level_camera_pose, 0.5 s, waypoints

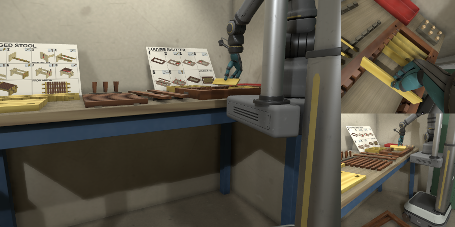R 255 20 1019, -55 83 -4, 80 54 27, 2, tips 13 33 105, 18 47 106, 3 48 105. Base. Camera 893, 0 17 99, 100 2 0
R564505505445583496580554527002t500500500i500500500m500500500 B500500500

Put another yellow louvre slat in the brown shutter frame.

R563506504445583499580553528000t501510497i500494498m500498499
